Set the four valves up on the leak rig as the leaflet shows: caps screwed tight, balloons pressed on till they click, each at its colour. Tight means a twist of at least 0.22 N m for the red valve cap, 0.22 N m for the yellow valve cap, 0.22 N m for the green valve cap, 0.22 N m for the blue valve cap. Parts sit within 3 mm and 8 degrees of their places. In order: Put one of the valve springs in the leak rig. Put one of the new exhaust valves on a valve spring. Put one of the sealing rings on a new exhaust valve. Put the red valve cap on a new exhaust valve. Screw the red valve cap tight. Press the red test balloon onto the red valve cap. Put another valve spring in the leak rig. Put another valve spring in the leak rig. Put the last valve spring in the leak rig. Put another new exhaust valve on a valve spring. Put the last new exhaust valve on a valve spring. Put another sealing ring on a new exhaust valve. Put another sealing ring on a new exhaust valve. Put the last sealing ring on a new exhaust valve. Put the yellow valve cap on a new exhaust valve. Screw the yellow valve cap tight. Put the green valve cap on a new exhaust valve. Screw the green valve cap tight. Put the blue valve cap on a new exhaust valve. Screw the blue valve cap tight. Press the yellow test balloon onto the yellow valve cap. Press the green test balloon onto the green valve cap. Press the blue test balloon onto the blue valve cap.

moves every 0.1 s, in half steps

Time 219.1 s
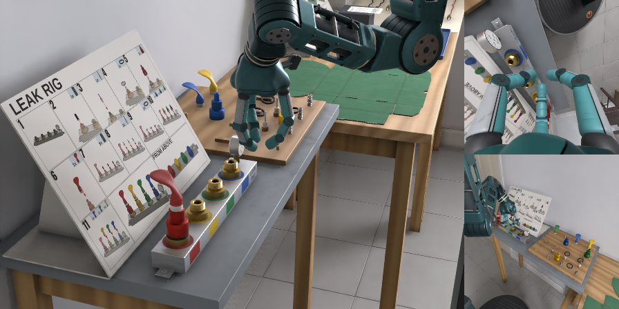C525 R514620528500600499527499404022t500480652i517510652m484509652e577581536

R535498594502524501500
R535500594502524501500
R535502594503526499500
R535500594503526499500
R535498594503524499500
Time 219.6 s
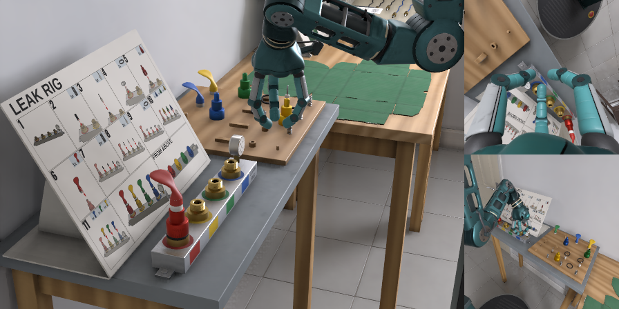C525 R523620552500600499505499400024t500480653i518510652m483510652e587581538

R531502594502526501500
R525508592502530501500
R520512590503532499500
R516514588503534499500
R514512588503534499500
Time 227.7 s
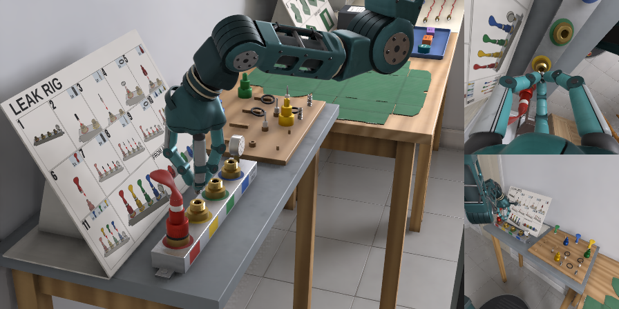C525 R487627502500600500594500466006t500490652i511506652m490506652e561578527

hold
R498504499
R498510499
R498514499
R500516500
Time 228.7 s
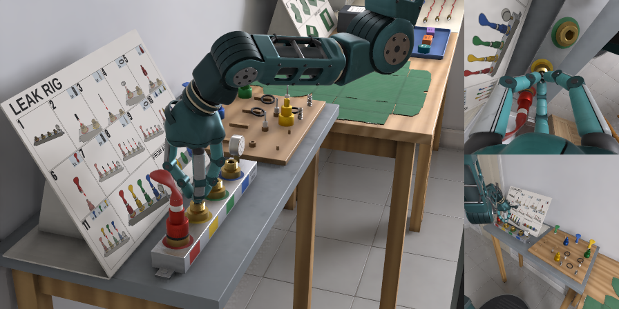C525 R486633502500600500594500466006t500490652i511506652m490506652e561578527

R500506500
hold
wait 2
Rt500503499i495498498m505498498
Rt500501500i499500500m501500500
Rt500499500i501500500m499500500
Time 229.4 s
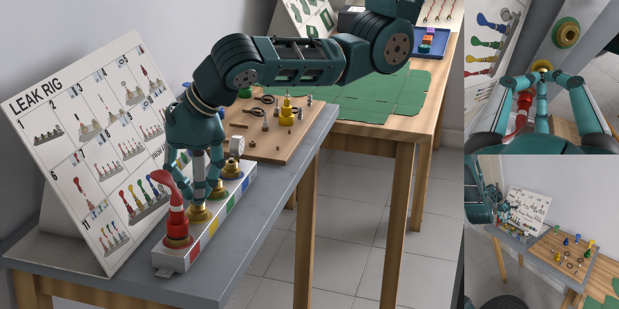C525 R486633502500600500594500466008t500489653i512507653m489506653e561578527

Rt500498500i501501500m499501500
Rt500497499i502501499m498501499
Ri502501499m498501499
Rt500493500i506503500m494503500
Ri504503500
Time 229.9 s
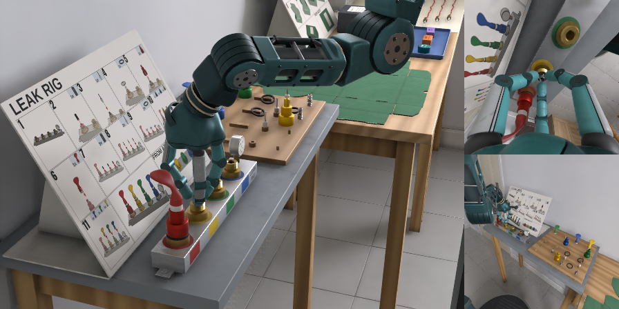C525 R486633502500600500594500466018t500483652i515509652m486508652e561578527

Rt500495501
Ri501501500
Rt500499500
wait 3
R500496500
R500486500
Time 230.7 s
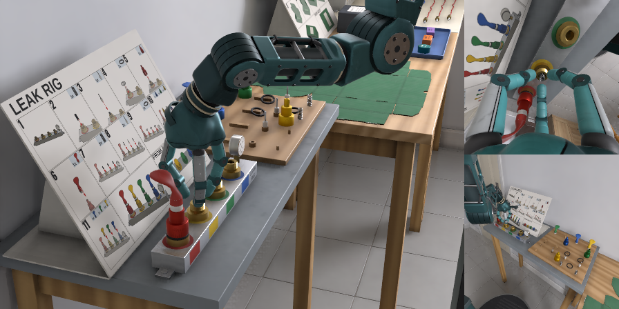C525 R486633502500600500594500466023t500480652i517510652m483510653e561578527

R500476500
R498466499
R500464500
R500470500
R500484500
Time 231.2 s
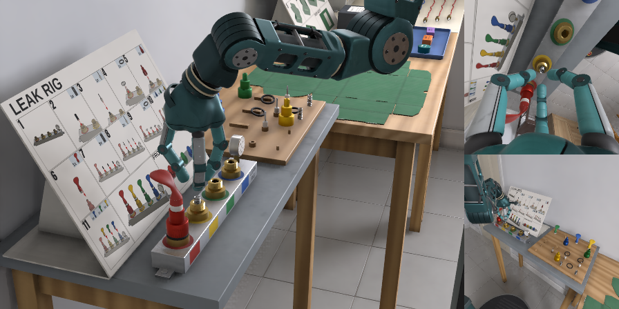C525 R486625502500600500594500466024t500480652i517510652m483510653e561578527

R500492500
hold
hold
hold
R510494513500504500500
R521486528500510500500
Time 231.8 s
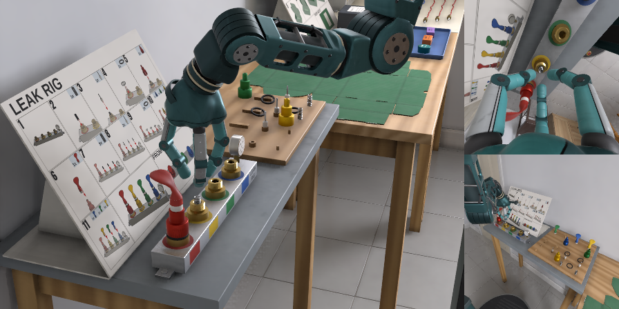C525 R488624504500600500593500464024t500480652i517510652m483510653e561578527

R534476544500516500500
R538470554500520500500
R538478561500526500500
R534490561501532498500
R529500561501536498500
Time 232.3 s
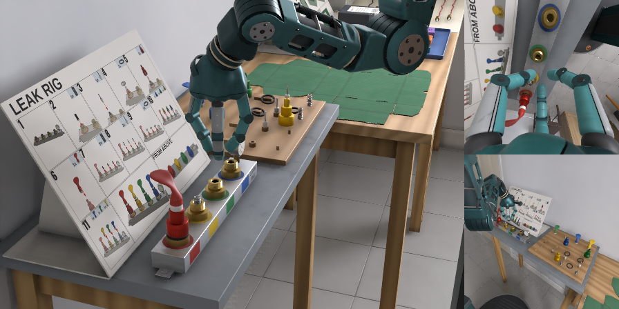C525 R496619516500600500585500447024t500480652i517510652m483510653e569580532

R526502563501536498500
R528502563500536500500
R530500564500536500500
R530502564500536500500
R529502566501536498500
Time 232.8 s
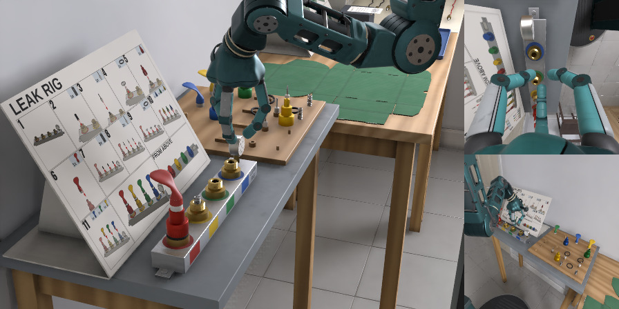C525 R504619534500600499561499421024t500480652i517510652m483510653e575581536

R530500564503534499500
R530500564503534499500
R528502563502536501500
R528502563500536500500
R530500564501534498500
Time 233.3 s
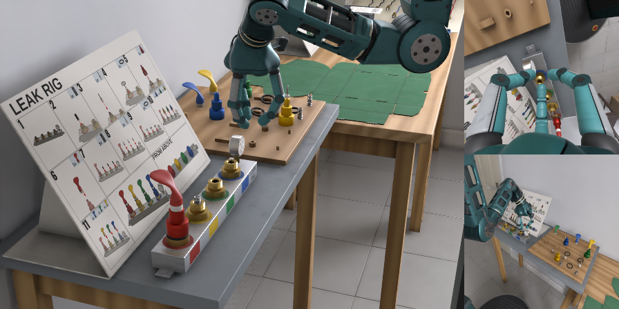C525 R511620551500600499533499406024t500480652i517510652m483510653e580581538

R528498565501534498500
R528500565503536499500
R528502563502536501500
R531502562500536500500
R529500561501534498500
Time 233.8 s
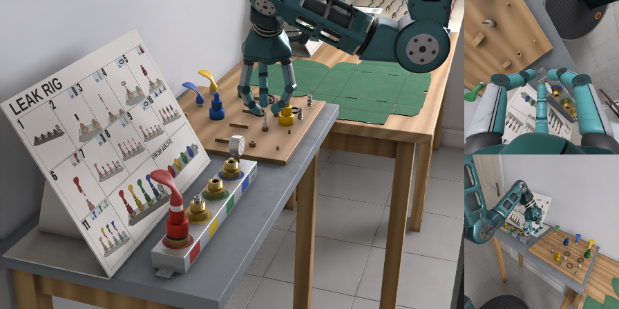C525 R518620567500600499502499400024t500480652i517510652m483510653e581581538

R528500563503534499500
R528500563503536499500
R528500563500536500500
R526500563500536500500
R528500563501534498500
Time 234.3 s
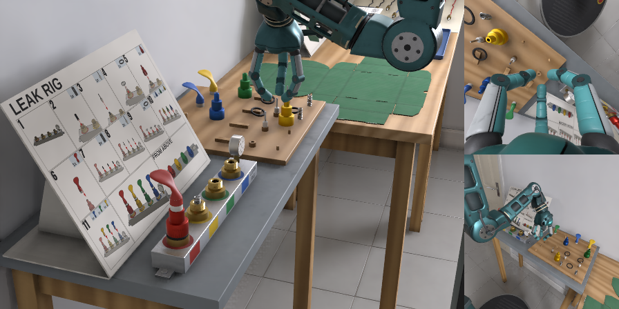C525 R525620582499600499474499403024t500480652i517510652m483510653e578581540

R530500564503534499500
R530500564503536499500
R528502563501536498500
R528500563501536498500
R530502564502534501500
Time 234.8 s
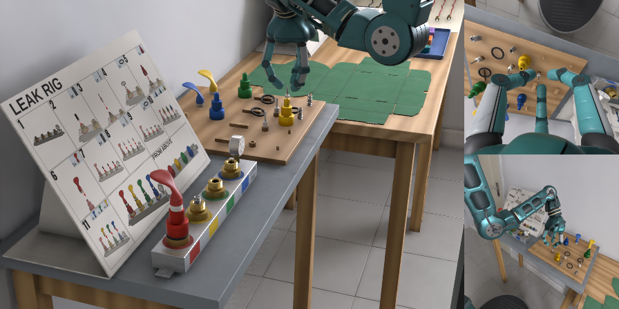C525 R532620598500600499446499416024t500480652i517510652m483510653e573580545

R530512564502534501500
R529524566500534500500
R529530566501534498500
R529534561501532498500
R518538540503520499500
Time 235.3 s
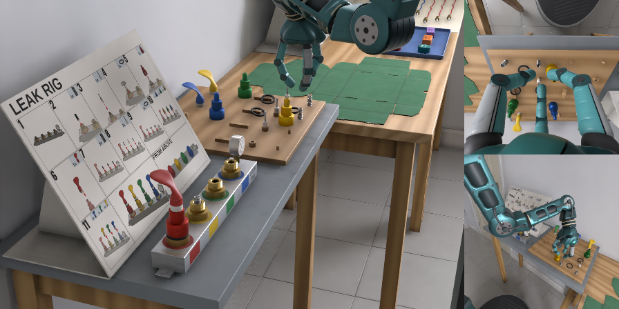C525 R540627616500600499422499438024t500480652i517510652m483510653e568578554

R507538516
R501532498
R500522496500500500500
hold
hold
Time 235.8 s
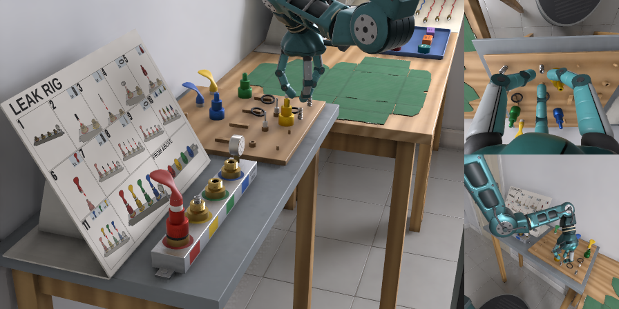C525 R540633616500600500421500438024t500480652i517510652m483510653e568578555

R499500502
hold
R500502500
R501508498
R501518498
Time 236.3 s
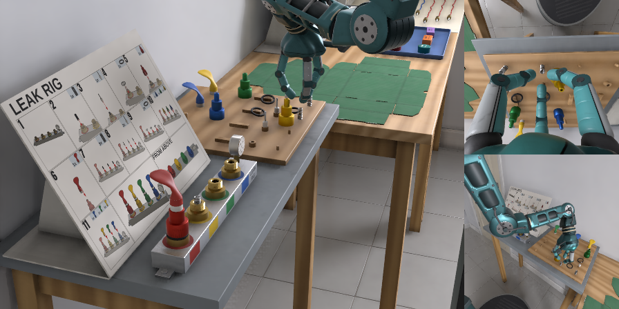C525 R540634617500600500421500438024t500480652i517510652m483510653e568578555

R501530498
R500536500
R501532498
R501522498
R501512498
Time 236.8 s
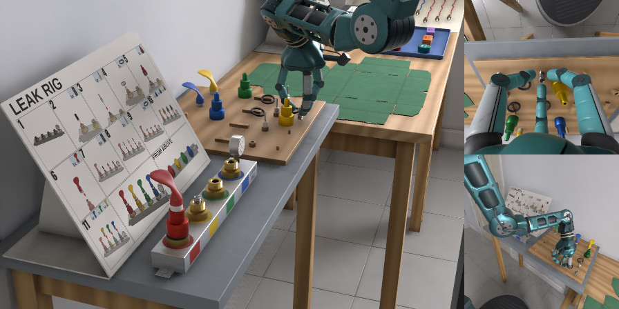C525 R541641616500600500421500438024t500480652i517510652m483510653e568578555

hold
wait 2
Rt500505500i497498501m505497500
hold
Rt500505500i496498500
Rt500505500i495497499m505497499
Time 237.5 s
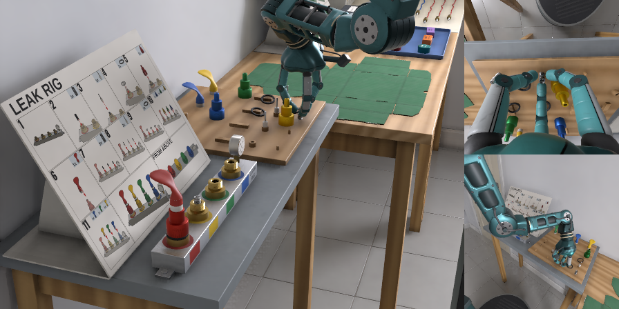C525 R541641616500600500421500438016t500484652i515509653m486508653e568578555

Rt500505500i495497500m505497500
Rt500505500m505497500
Rt500501500i499500500m501500500
Rt500503498i495497497m505497497
Rt500506496i491495494m509495494
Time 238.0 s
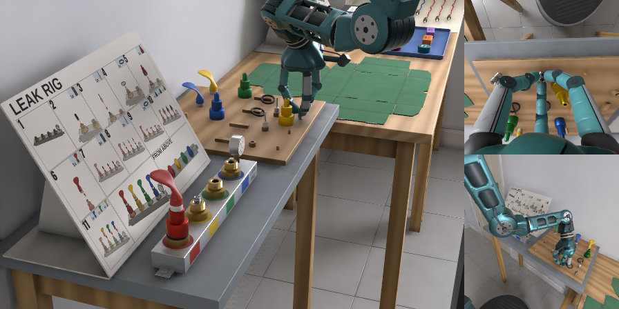C525 R541641616500600500421500438008t500488653i512507653m490506653e568578555

Rt500508496i490494494m510494494
hold
Rt500507497m508495495
hold
hold
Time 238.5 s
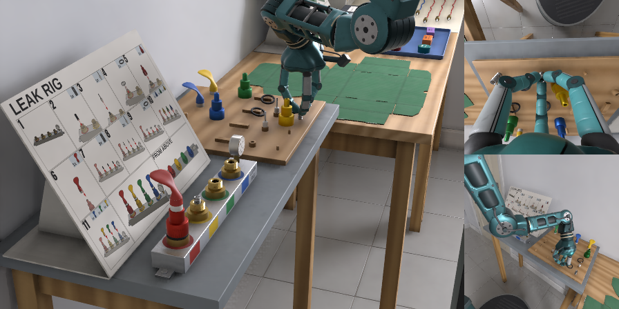C525 R541641616500600500421500438006t500489652i511506652m491505652e568578555

R500490500
R500480500
R500468500
R500462500
R500458500
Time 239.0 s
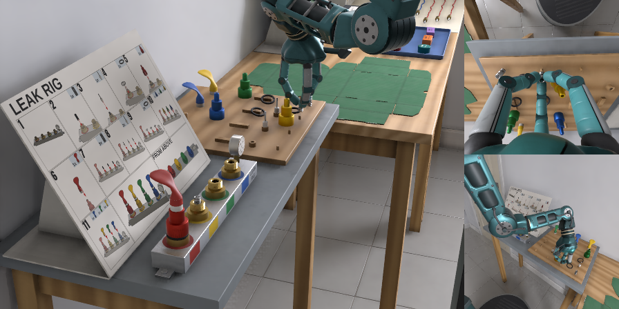C525 R541636616500600500421500438006t500489652i511506652m491505652e568578554

R500456500
R497456492500496500500
R490456481500492500500
R479456457500482500500
R469456438500474500500
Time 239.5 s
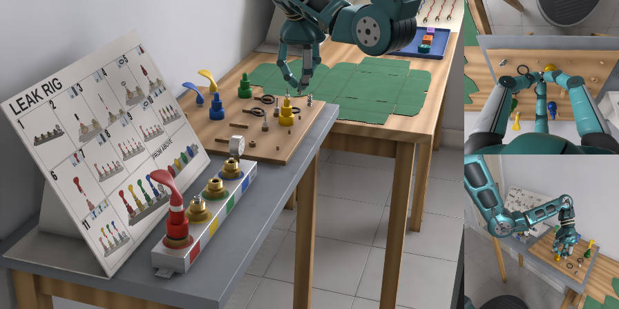C525 R539624612500600500425500434006t500489652i511506652m491505652e569579552

R461468420500468500500
R457480414498466499500
R456492407498464499500
R455498404498464499500
R455500404499464502500
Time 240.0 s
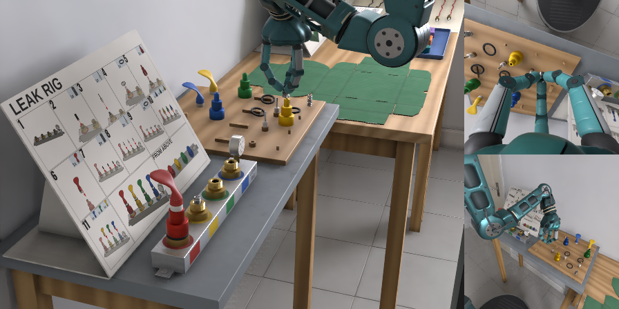C525 R529619592500600500446501416006t500489652i511506652m491505652e574580543

R455498404499464502500
R456498402497464501500
R455498404497462501500
R455500404498462499500
R455498404498462499500
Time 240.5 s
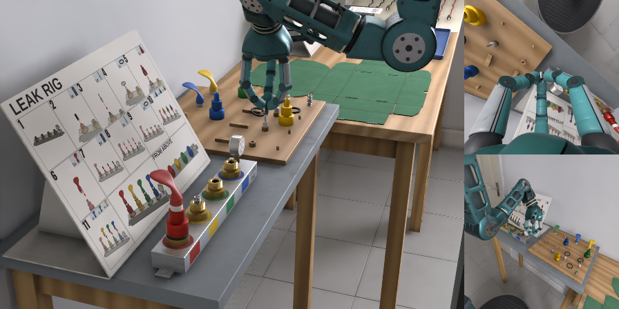C525 R517619565500600501479501402006t500489652i511506652m491505652e576581539

R452498405497464501500t500507496i492494495m507495496
R452498405497464501500i492494495
R453496403497464501500i492494495
R453496403497464501500i492494495
R453500408497464501500i492494495
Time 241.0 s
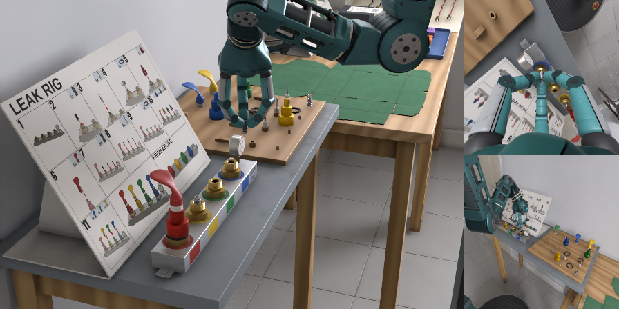C525 R506618541500600500511500401006t500489652i511506652m491505652e569580536

R454506417498466499500i492494495
R454516427498474499500i492494495
R457526441497480501500i492493495
R466532456499486502500i492493495
R475532471499492502500i492493495
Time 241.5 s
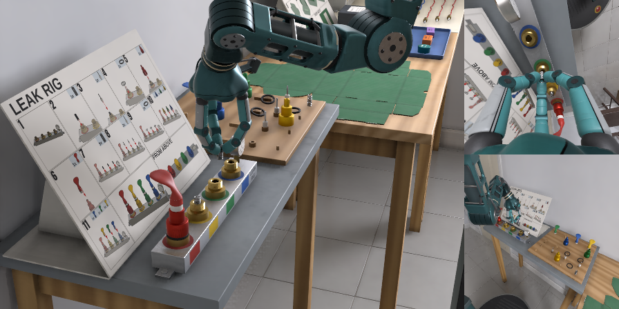C525 R496622524501600500532500405006t500489652i511506652m491505652e561578530

R487526484499496502500i492493495
R496518494i492493495
Ri492493495
Ri492493495m507495496
R499500502i492493495m507495496
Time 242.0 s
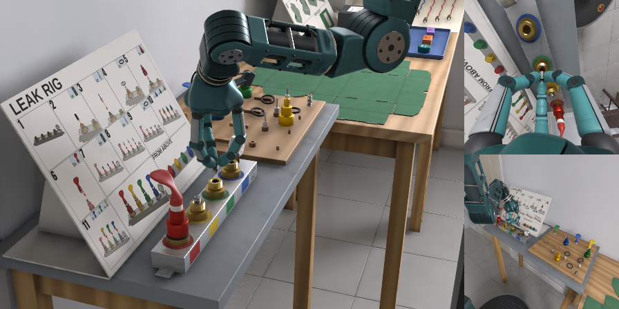C525 R494627521500600500534500406006t500489652i511506652m491505652e560578529

Ri492493495m507495496
Ri492493495m507495496
R500504500i492493495m507495496
R501510498i492493495m507495496
R501516498i492493495m507495496
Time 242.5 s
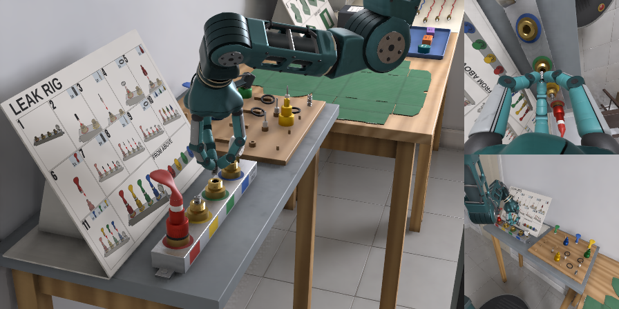C525 R493628521500600500534500406006t500489652i511506652m491505652e560578529

R501518498i492493495m507495496
R500516500i492493495m507495496
R500514500i492493495m507495496
R500514500i492493495m507495496
R500512500i492493495m507495496
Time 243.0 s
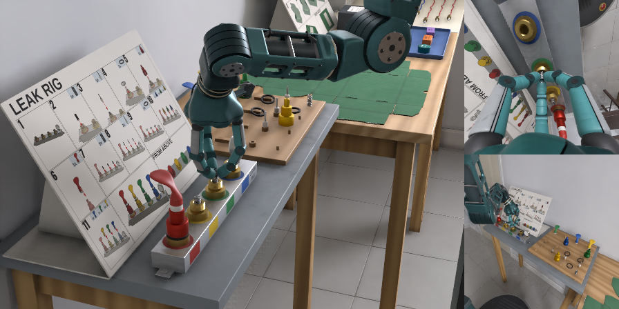C525 R494632521500600500534500406006t500489652i511506652m491505652e561578529

R500510500i492493495m507495496
R500506500i492493495m507495496
R500504500i492493495m507495496
Ri492493495m507495496
Ri492493495m507495496
Ri492493495m507495496
Rt500505498i494494496m505496497
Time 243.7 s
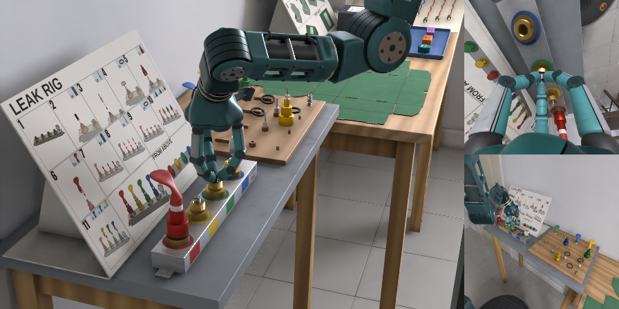C525 R494633521500600500534500406006t500489652i511506652m491505652e561578529

Rt500502499i498498499m502499499
Rt500499500i501500500m499500500
Rt500499500i501501500m499501500
Rt500498500i502501500m498501500
Rt500498500i502501500m498501500
